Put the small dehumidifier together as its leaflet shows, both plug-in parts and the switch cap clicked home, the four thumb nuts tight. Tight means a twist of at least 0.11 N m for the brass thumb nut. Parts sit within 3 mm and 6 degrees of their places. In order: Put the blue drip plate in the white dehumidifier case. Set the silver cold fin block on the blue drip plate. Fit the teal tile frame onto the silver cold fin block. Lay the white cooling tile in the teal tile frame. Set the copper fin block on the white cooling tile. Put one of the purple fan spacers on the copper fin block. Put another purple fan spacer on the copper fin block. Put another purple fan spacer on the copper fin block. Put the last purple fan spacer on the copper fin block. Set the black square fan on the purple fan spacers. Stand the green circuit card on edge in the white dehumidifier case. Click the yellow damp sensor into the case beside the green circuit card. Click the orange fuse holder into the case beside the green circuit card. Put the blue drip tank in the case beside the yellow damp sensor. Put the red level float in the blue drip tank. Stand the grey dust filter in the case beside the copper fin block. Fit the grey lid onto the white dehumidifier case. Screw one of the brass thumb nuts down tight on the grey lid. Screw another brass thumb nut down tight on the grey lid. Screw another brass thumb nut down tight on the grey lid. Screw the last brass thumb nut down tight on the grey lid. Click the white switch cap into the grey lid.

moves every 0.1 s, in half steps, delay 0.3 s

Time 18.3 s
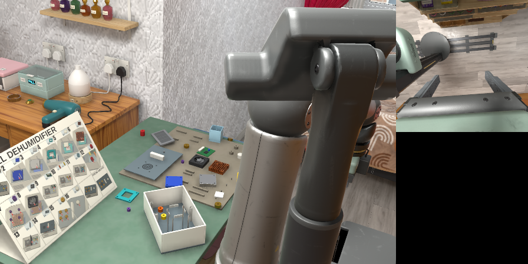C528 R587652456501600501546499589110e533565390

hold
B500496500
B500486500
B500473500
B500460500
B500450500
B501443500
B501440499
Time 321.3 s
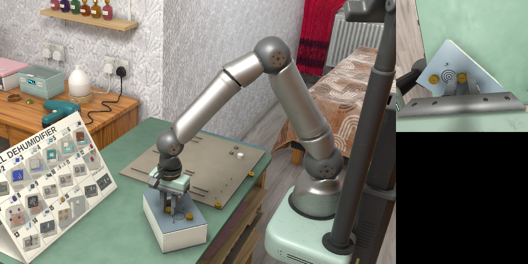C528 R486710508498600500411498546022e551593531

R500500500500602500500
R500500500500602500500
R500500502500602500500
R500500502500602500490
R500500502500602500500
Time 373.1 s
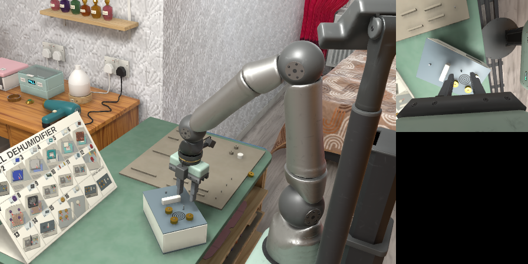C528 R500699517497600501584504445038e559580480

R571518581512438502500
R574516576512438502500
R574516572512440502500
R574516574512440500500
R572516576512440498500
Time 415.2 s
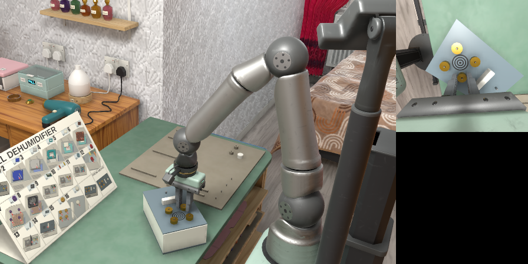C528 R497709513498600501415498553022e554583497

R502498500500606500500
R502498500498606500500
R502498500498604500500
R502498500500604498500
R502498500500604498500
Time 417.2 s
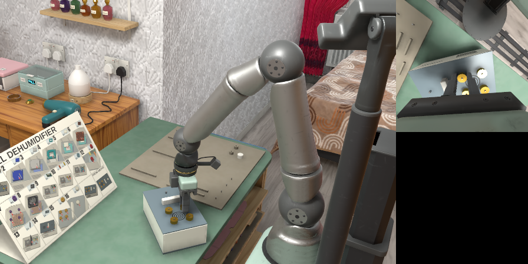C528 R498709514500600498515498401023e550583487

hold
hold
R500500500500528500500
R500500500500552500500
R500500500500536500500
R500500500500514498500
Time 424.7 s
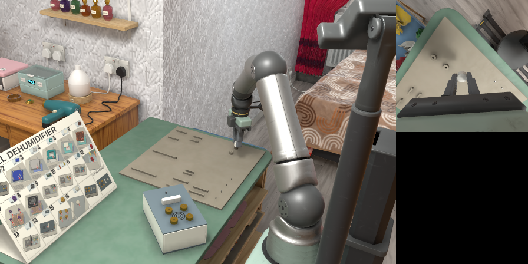C528 R545710617501600499534498406023e552605540

R487496480500498500500
R470492457500496500500
R455492437500494500500
R447494423500492500500e493468452
R442492416498492500500
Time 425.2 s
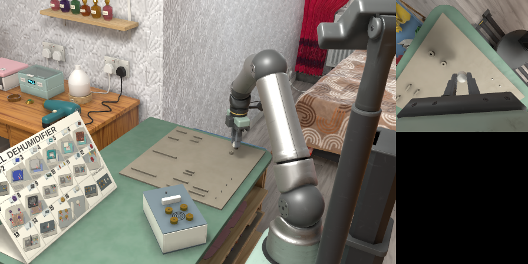C528 R542710614501600499536498407023e551603537

R440492418498492500500
R438494418500492500500
R438492416500490500500
R438490416498490500500
R438492416498492500500
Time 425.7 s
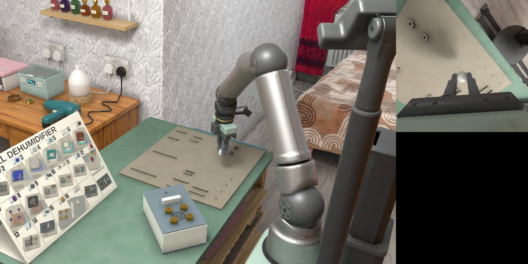C528 R527708593501600498542498409023e548595524

R438492416500492500500
R440490416500492500500
R440492414500492500500
R440494412500492500500
R440494414498492502500
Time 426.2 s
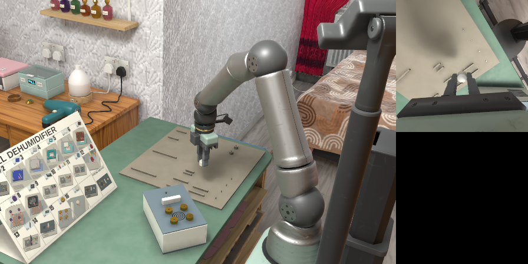C528 R510705570501600499550498413023e545589510

R442496416498492502500
R443498421500492500500
R448502427500492500500
R462506446500494500500
R473510466500496500500
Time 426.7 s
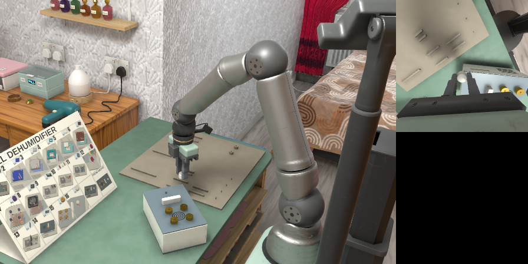C528 R493704546501600498556498417023e543587500

R485510481
R493508493
hold
hold
hold
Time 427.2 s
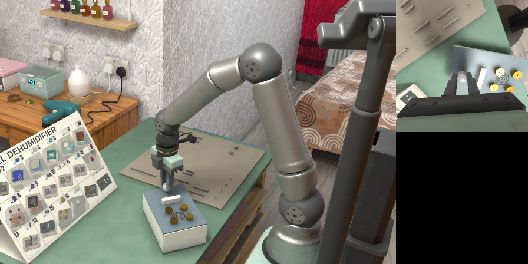C528 R483705534501600499560499420023e539587496

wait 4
R500504502e500502510
R497510504
R497512504
R500512500
R500514500
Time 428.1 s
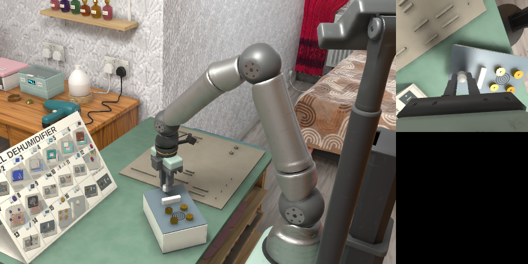C528 R483706533501600499560498420023e539588497

R500516500
R500516500
R500516500
R500516500
hold
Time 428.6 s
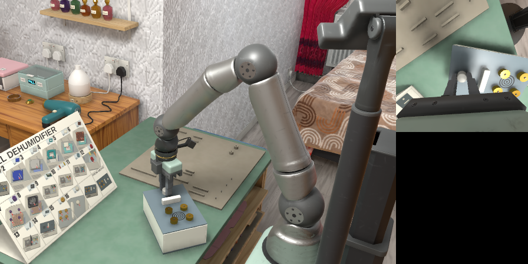C528 R482710534501600499560498420023e537589499

hold
R500506500
R500500500
hold
R500498500
hold
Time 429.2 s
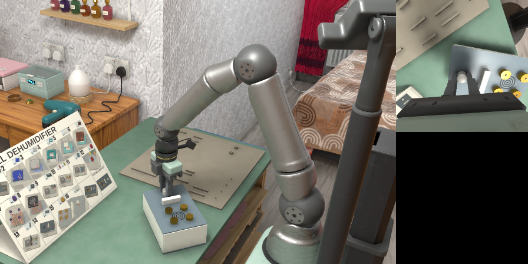C528 R482710534501600499560499420023e537589499

hold
hold
R500498500498500500514
R500498500500500500508
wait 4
R502488500
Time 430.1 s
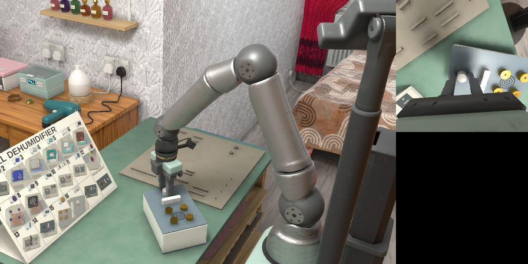C528 R482710534501600499560499420031e537589499

R502478502
R500478502
R500484500
R500488500
R500492500
hold
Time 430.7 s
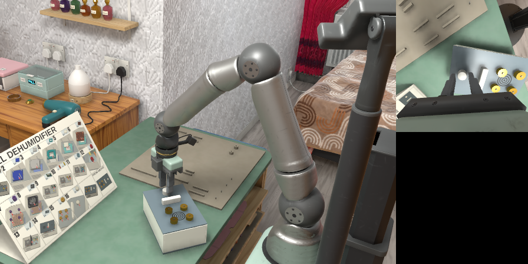C528 R483706534501600499560499420031e539588498

hold
R500500500500500500470
hold
hold
hold
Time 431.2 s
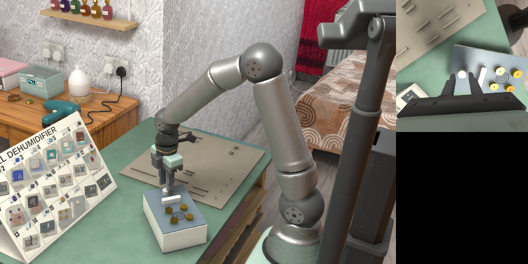C528 R483704534501600499560499420031e540587497

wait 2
R500506500
R500512500
R500516500
R500516500
R500514500
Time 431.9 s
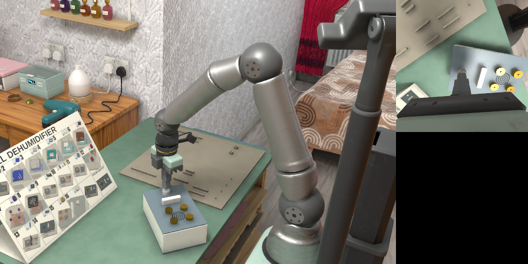C528 R483705534501600499560499420000e540587497

R500516500
hold
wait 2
R500494498
R503468496498500500540
R515438492500500500540
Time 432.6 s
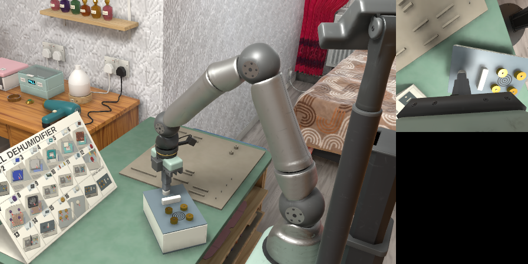C528 R483707534501600499560499420000e538588498

R528424486500498500540
R542422478500498500534
R549428473
R540444476
R527464484
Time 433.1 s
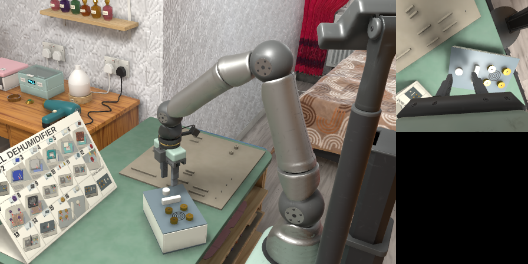C528 R486696532501600499561498421045e547584493

R513480492
R509488495
hold
hold
hold
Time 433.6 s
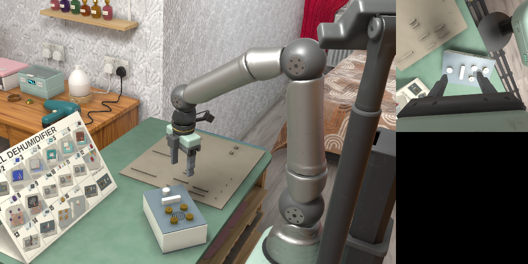C528 R495682527501600499561499421070e562580485

hold
hold
hold
hold
hold
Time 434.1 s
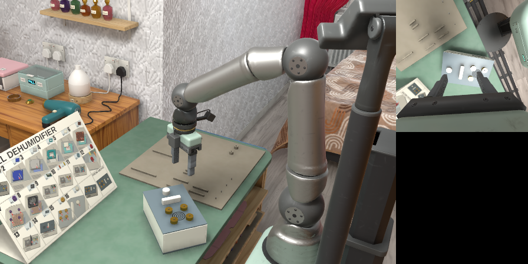C528 R495682526501600499561498421070e562580484

hold
hold
hold
hold
hold
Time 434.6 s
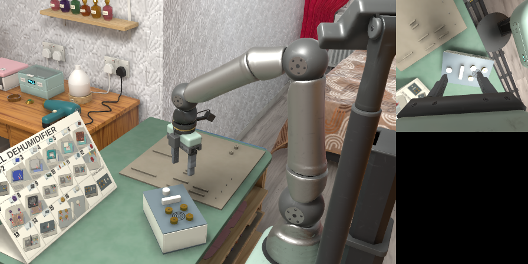C528 R495682526501600499561498421070e562580484

done
